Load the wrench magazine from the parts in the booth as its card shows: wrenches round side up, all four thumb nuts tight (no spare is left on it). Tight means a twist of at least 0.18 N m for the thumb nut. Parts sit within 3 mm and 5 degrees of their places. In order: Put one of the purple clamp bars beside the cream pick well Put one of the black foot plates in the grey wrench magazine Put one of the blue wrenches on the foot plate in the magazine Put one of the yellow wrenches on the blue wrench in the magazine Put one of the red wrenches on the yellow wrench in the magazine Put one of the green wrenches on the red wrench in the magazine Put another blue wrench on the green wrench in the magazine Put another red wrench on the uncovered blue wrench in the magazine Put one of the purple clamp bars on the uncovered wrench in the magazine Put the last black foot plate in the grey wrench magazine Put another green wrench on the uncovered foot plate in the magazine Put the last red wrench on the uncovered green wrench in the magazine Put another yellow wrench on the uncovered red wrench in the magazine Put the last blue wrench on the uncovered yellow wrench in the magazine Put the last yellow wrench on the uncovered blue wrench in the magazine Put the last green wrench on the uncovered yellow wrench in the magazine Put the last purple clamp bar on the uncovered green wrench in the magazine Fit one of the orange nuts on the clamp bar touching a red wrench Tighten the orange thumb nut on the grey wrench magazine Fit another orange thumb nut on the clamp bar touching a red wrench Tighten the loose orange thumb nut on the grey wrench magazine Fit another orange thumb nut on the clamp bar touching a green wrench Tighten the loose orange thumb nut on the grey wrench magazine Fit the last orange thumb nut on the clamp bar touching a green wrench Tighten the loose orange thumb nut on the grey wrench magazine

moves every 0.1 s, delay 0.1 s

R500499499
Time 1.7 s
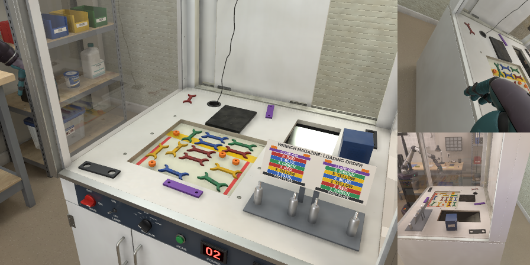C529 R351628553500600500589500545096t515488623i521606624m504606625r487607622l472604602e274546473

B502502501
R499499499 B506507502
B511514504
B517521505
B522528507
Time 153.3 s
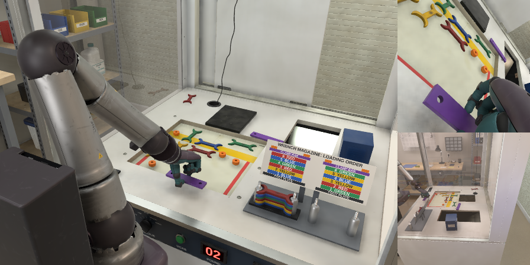C529 R495667465520598493549497587015t517525606i517566608m507545564r490541557l478541552e435550401

R540480491
R536481491t499501499r500501500
R534481490
R533483489499500500500
R534485489
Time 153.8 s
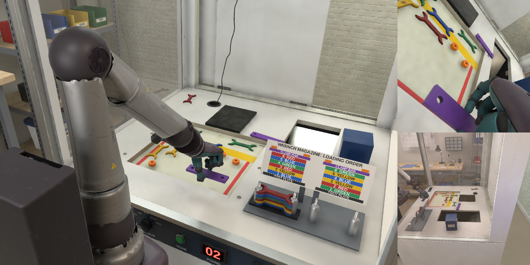C529 R511659461520598493548497588015t517525606i517566608m507545564r490543557l478542551e452546390

R534487489
R537488488
R543489485500499500500
R550489483
R556492479
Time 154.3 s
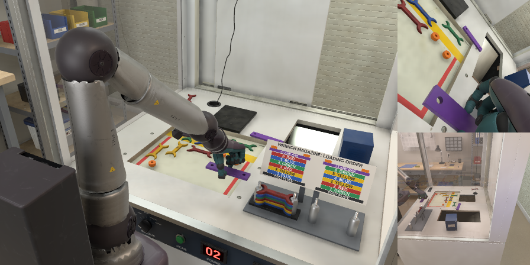C529 R529652455519598491548498588015t516525606i517566608m507545564r490543557l478542551e456546391

R559496476500499500500t500502498i501496498
R558501475t500503498i501495498r500500499
R553504476t500504498i501494498
R542505479t500505498i501493497m500500499e527507520
R531505483t500506498i501492497e521506515
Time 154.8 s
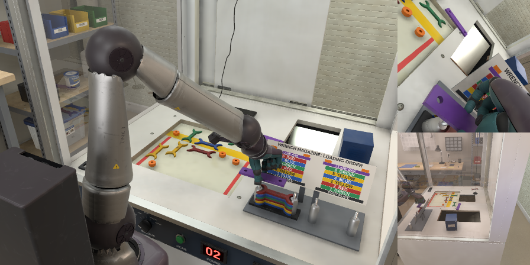C529 R551652447519598491547499588015t517526606i517567607m507545564r490543556l478542551e465548399

R517504490t500506497i502491496e512504509
R508502495t500505498i501492497
Rt500502498i501495498m500501500
Rt499501499i500496499
hold
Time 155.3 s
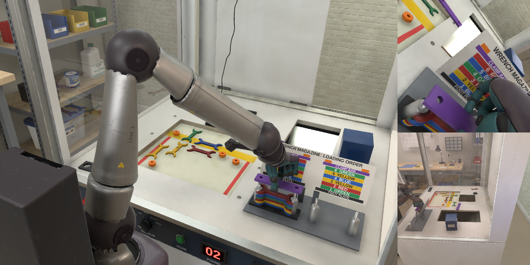C529 R559653442519598492547498588015t517526606i517567608m507545563r490543556l478542551e471550403

Rm500500501
hold
R499499499500499500500
R498499499
hold
hold
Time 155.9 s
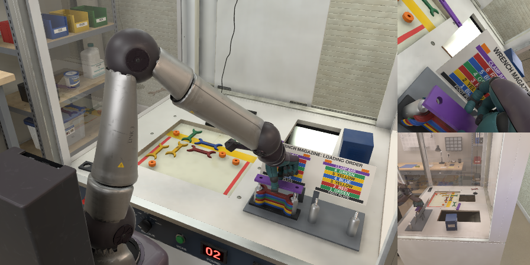C529 R559653442519598492547498588015t516526606i517567608m507545564r490543556l478542551e471550403

hold
R499501499501502500500
R499503498501503501500
R499504498
R499505498
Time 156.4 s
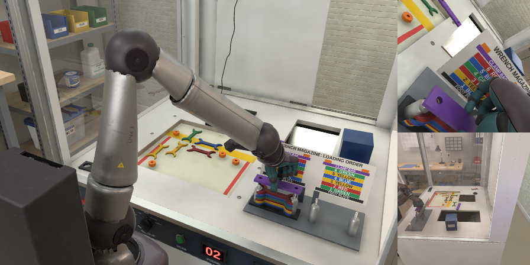C529 R559654442519598492548498588015t516526606i517567608m507545564r490543556l478542551e471550403

R499505499
R499505499
R499503499
hold
hold
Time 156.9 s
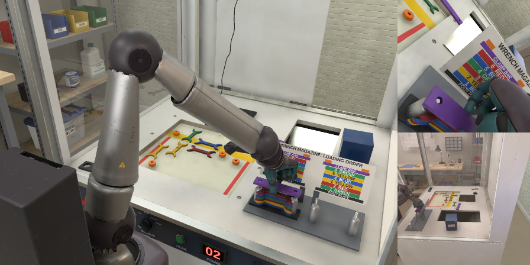C529 R558656442518598492549498587015t516526606i517567608m507545564r490543556l478542551e472550404

hold
R500505499
R500511499
R500514499
R500511499
R499507499
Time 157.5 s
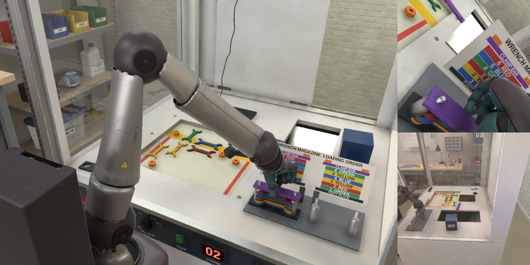C529 R558660442518598492549498587015t516526606i517567608m507545564r490543556l478542551e474551404

hold
hold
Rt501501499
Rt501502499i501495498
Rt501503498i501494497m500500499
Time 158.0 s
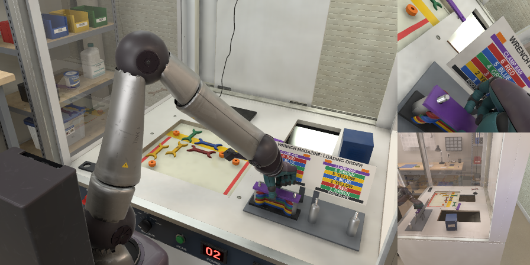C529 R558661442518598492549498587015t516526606i517567608m507545564r490543556l478542551e475551405

Rt500502499i501497499
R500500500t499500500i500500501m500500501
Rt499497500i499502500m500500501
Rt499495500i499504500
R500496498t499493501i499507499m500499502r500499502l500499501
R498488494t500496500m500499505r500497503l500500503
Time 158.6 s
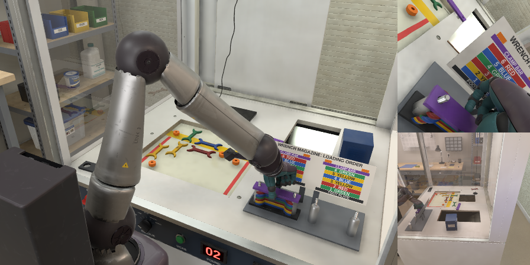C529 R558661442518598492549498587019t516523606i517569608m507545564r490543556l478542551e475551405

R492478493t501499500i500503500m500500506r500498506l500499503
R484471494m500500506l501498506
R470474500m500499505r500500503
R453486509499499501500m500499504r500500502l500500503
R441498516r500500502l500500502
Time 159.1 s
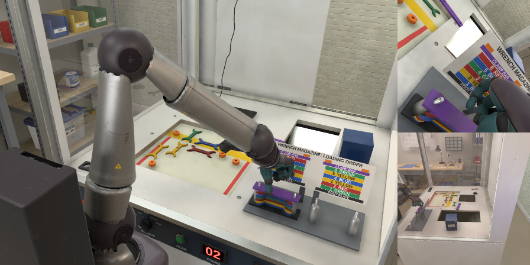C529 R552652441518598492549498587024t516520606i517574608m507544573r490540563l478539558e463547397

R435506520498498501500r500500502
R438508519r500500502
R444508516499498500500r500500502l501500501
R450507513499499500500
R452507512499499501500
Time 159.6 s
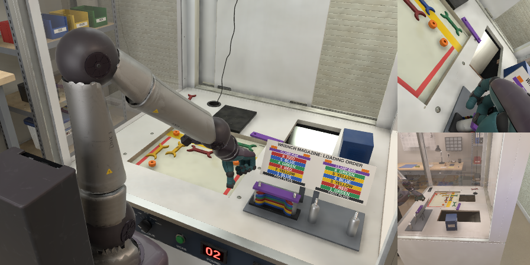C529 R526654449518598490547500588024t516520606i517574608m507544574r490540566l479539560e454546385

R453506513499499501500
R452506513499499501500
R449506515
R444507517499499501500
R439507519
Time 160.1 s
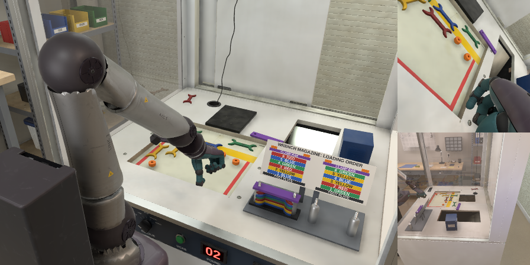C529 R507657454517598489545502589024t516520606i517574608m507544574r490540566l479539560e451546380

R435508520499499501500
R434509519499499501500
R434510519499499501500
R435509519499499501500
R434509519499499501500
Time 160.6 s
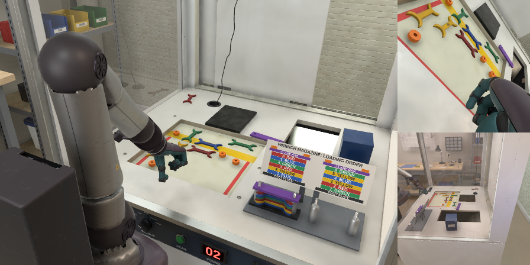C529 R476661464517598487543504590024t516520606i517574608m507544574r490540566l479539560e453546383

R434509519499499501500
R434509519499498501500
R434509519
R434509519498498501500
R435509518
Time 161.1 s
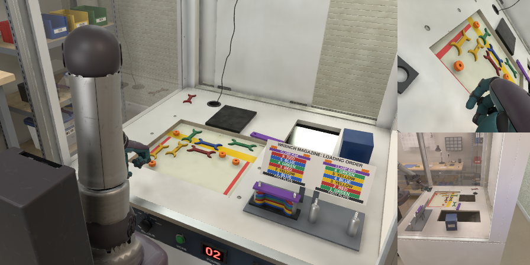C529 R450664472517598486541506591024t516520606i517574608m507544574r490540566l479539560e456547397

R438510516498499501500
R447509513499499501500
R458507510
R473504506
hold
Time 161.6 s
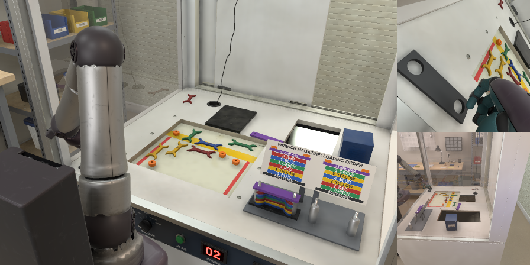C529 R425669479516597484540508591024t516520606i517574608m507544574r490540566l479539560e452552416

hold
hold
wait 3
R502499499
hold
hold
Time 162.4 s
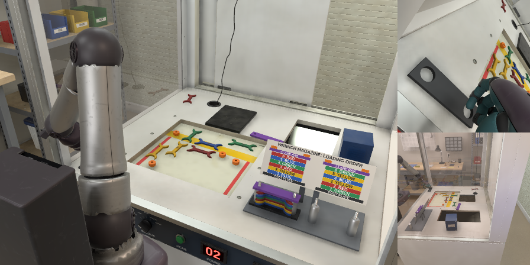C529 R422669480516597484540509591024t516520606i517574608m507544574r490540566l479539560e451553419

hold
R501503500t500499500i500503500
R501507500t499494502i499505501
R501511500
R500513500
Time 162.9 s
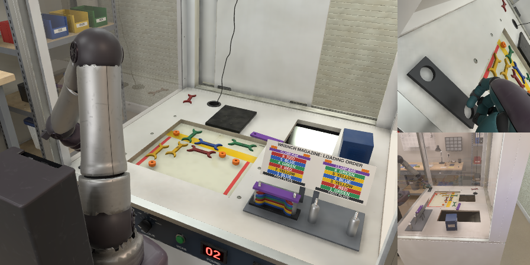C529 R422671480516597484540509591029t516517608i516578608m507544574r490540566l479539560e451553420

R501513500t500499500
R501511499
R504506495
R507504491
R512503486i500501502
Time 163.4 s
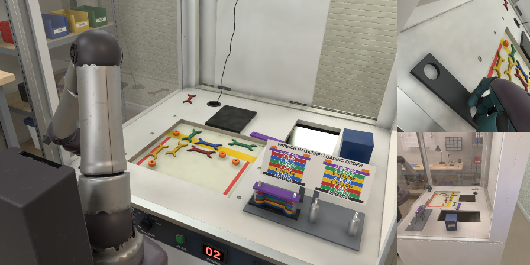C529 R423674480516598485540508591032t516514608i516578607m507544574r490540566l479539560e449555423

R515503484i499502503
R515504484
R512503487i499503504
R507496493500500500500
R501489500501500499500i499504504
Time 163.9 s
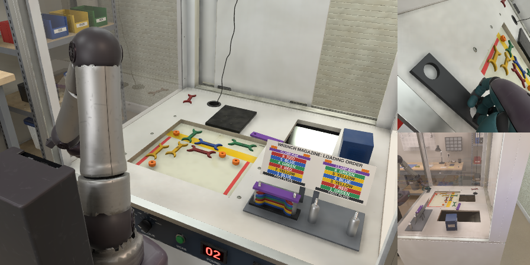C529 R427674475516598486539507592032t516514608i516578608m507544574r490540566l479539560e451553418

R494487512504500498500
R489488523507500497500i500501500
R488493526508500497500i501498498
R489495523507500497500
R493497514
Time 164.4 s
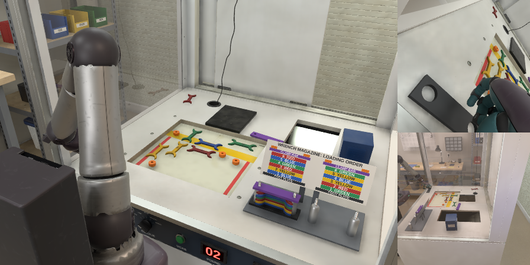C529 R424670484520598494539498592032t516514608i516580609m507544574r490540566l479539560e449553420

R497498506
hold
R501499499501500500500
hold
R500499499
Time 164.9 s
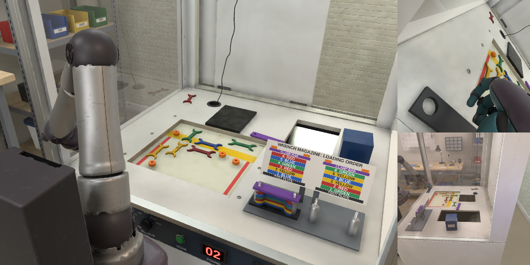C529 R423670486521598495539496592032t516514608i516579609m507544574r490540566l479539560e448554421

hold
hold
R500504499
R500509500
R499514500
R499517500
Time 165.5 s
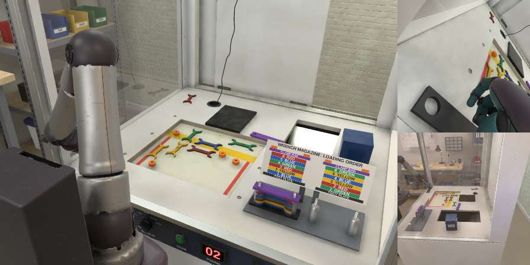C529 R423672486521598496539496592032t516514608i516579609m507544574r490540566l479539560e447555422

R500516500
R501513500
hold
R501504499t500500501
hold
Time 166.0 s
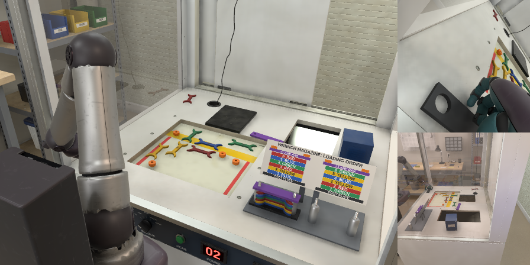C529 R422676486520598496539496592032t515515607i516579609m507544574r490540566l479539560e446557427

hold
Rt501504500i500495499
Rt502505499
hold
Rt502505500i501494500
R501501499
Rt501500501i500499500
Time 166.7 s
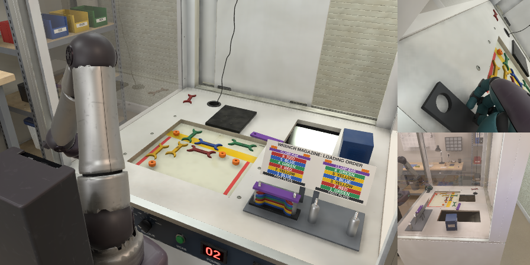C529 R423677486520598496539496592025t516519606i516573608m507544574r490540566l479539560e446557427

R501500499t501503500i501497499m500500499r500500499l500500499
R501497499t501507498i501494497m500500497r500500497l500500497
R501492499t501509498i501491497
R500485499m500500497r500500497l501500497
R500478499t500506499i501494499m500500497r500500497l501501498
R501476499t500504499i500496499m500500497l501501498
R501482499m500500497r500500497l500500498
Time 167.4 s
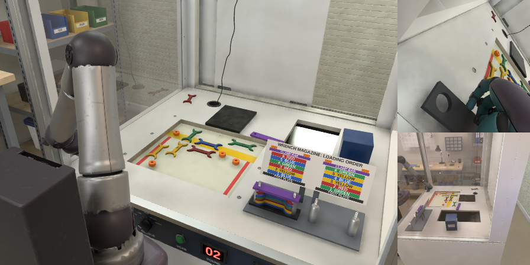C529 R423672486521598496539496592023t516520607i517573608m507544569r490540561l479540556e447555422

R501490498m500500497l500500498
Rm500500497r500501497l500500498
hold
Ri501496499m500501498l500501498
hold
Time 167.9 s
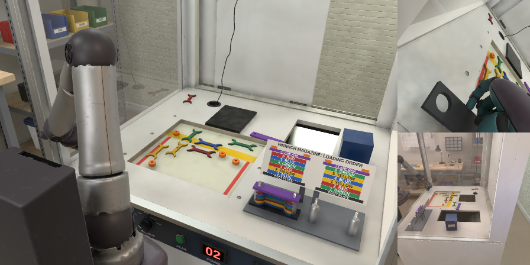C529 R423668486521598496539496592023t516520607i516573608m507544565r490541558l479540553e448554420

Rr500501499e507502506
Re514505511
Re519507515
Re522508517
R500499500e523510519
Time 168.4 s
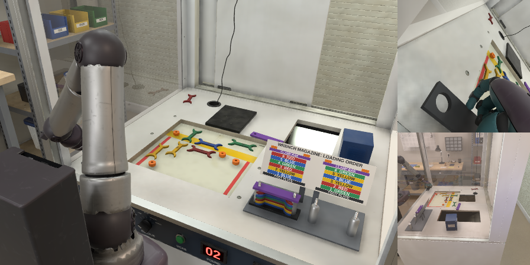C529 R423668486521598496539496592024t516520606i517573608m507545564r490542557l478541552e452555423

Re524512520
Re526514521
R501499499e526515520
R509498496
R520496493
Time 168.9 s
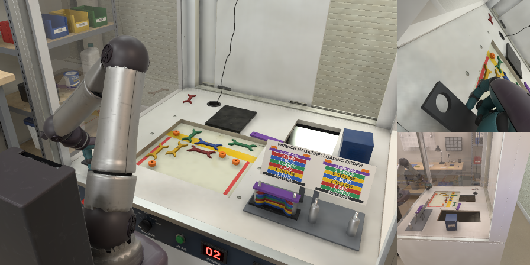C529 R423668486521598496539496592024t516520606i517573608m507545564r490542557l478541552e462560431

R535492487
R547489483
R555487480501501500500
R559487479
R561487478500502499500
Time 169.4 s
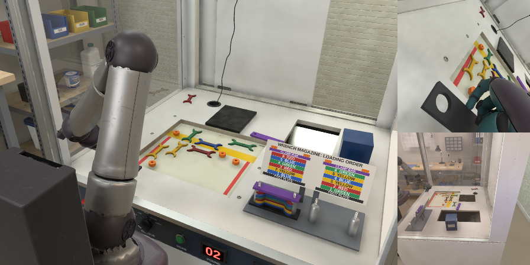C529 R440665481521598496540495592024t516520606i517573608m507545564r490542557l478541552e468554417

R562487478t500505499i500495499m500500499r499501499
R562487479500501499500t500506498i500494498l500501500
R562486480501501499500i501493498
R561486480t500508498i501492498
R561485480t501509498i502491497
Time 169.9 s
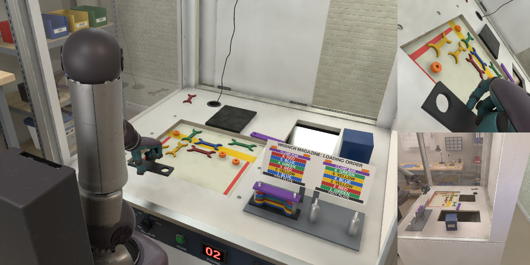C529 R467659472522598496541495591023t516520606i517573608m507545563r490543556l478542551e458546388

R562486480501501500500l500500499
R563487480t501509497
R562489480501501499500i501491497
R561490479
R556491480501501498500
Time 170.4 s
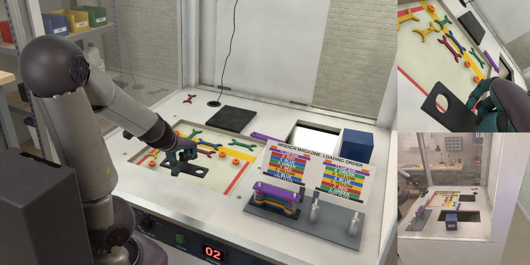C529 R496654462521598497543494590023t516521606i517573608m507545563r490543556l478542551e445547378

R550493481
R546495482500501499500
R543496483
R542496483500501499500
R541497483
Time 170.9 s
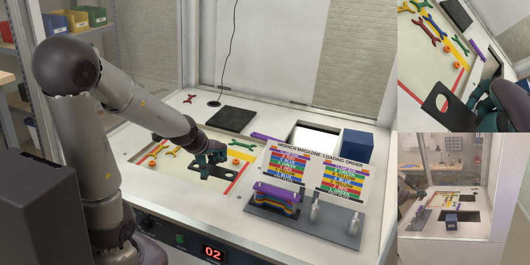C529 R514652456522598497544493590023t516521606i517573607m507545563r490543556l478542551e450546378

R541498483t500507498i500493498
R541500483t500504499i500496499
R542500483500501499500
R545499482l501500501e507500537
R552498481501501499500t500505498i501494498e513502544
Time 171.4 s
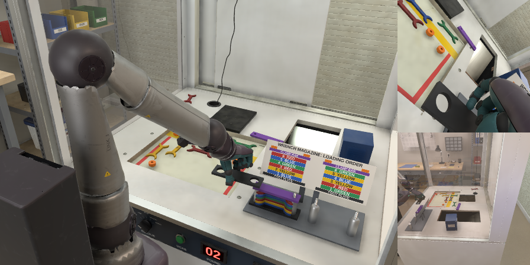C529 R531651448522597497545493589024t516521607i516573608m507545563r490543556l478542551e454546385

R559498479t500506498i501493498
R563499477501501499500t500507498i501492498
R563500476t500508498i501491498
R562500474501501499500t501509497i502490497
R561500474501501499500
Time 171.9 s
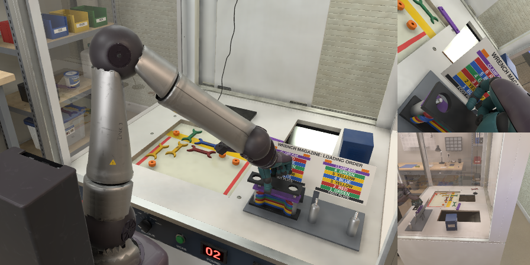C529 R557651439523597497546492589023t516521606i516573608m507545563r490543556l478542551e464549405

R561500474
R560501475501501499500e549524524
R558503475
R552505477
R541506480
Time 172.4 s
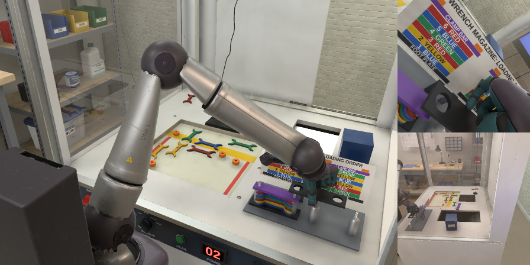C529 R583652428523597498547491588023t516521606i517573608m507545563r490543556l478542551e484558417

R528505484
R514503491
Rt501508497i501492497l500500499
R500499499t500505498i500495498m500501499r500501499
Rt500503499i500496499
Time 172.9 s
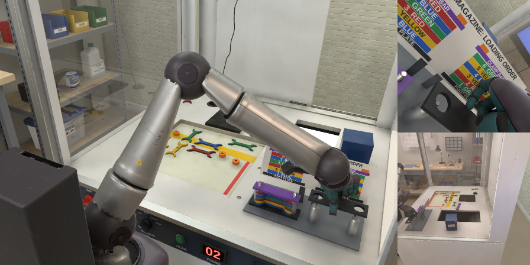C529 R593654423524597498547490588023t516521606i517573608m507545563r490543556l478542551e496564418

Rl500500501
Rm500499501r500500501
hold
hold
R498499500
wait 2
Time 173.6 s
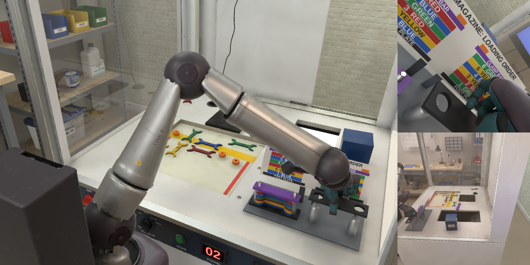C529 R593654423524597498547490588024t516521606i517573608m507545563r490543557l478542551e495564418

hold
R498503500498501500500
R498507500496501501500
R498512500
R498514499
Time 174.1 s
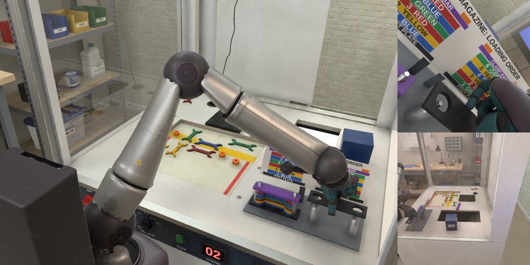C529 R592655424523597495548493588024t516521606i517573608m507545563r490543557l478542551e495564419

R498514499
R499512498
R499509499
R499507500e503504504
R499505501
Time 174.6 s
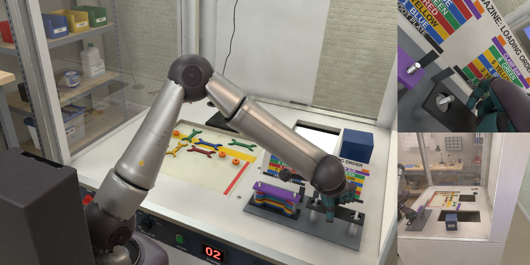C529 R592661423523597494548494588024t516521606i517573608m507545563r490543557l478542552e497566420

R499505500
R500504500
R499504499
hold
hold
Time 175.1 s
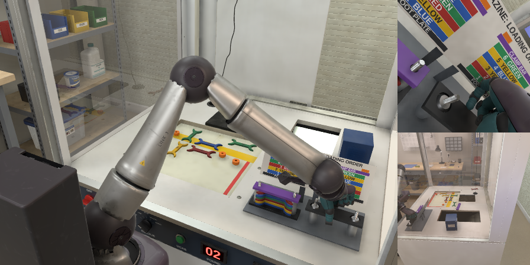C529 R592663423523597494548494588024t516521606i517573608m507545563r490543557l478542552e498567421

R499500500
hold
hold
hold
R499504499502500499500
R499509499504500497500
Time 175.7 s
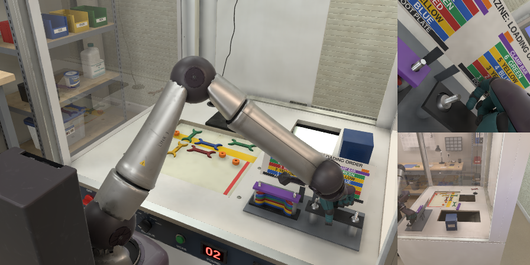C529 R592663424523597494548494588024t516521606i517573608m507545563r490543557l478542552e498567421

R499513499505500497500
R499515498504500498500
R499515499503500499500
R499516499501500499500
R499515499498500501500
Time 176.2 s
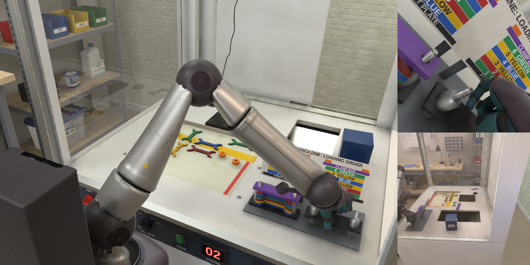C529 R592669423526597500547488587023t516521606i516573608m507545563r490543557l478542552e502569419

R500513500495500502500t499503499
R500508500495500502500
R500506500496500502500
Rt500503499
hold
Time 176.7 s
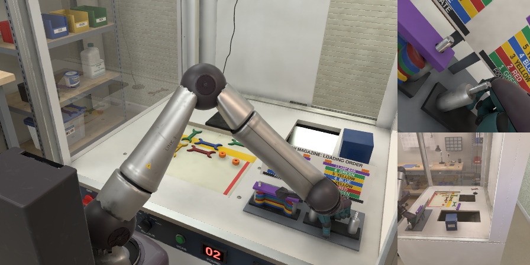C529 R592674424524597495548493588023t515521606i517573608m507545563r490543557l478542552e504571421

Rt500504499i501495499
Rt500503499
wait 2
Rt500502499i500498499
Rt499500500i500499500
Rt500498500i500502500
R498499499t498496501i500504500
R497493496t499494501i499505500m500499503r500499502l500500501
R495484494t500495502m500500506r500497504l501497503
R495470493t501497501m500500506r500499503l501499503
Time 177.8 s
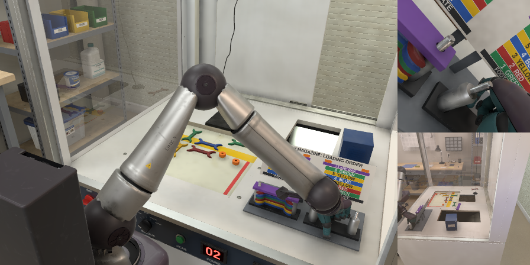C529 R592674423523597494548494588029t514517607i516577608m507544564r490543557l478542552e503571421

R495458494t501500500m500500506r500497504l501498505e479483495
R492448498m500499505r500498504e471479495
R485446505l501499504e464477495
R470460516r500500502e457474495
R454479526e452475494
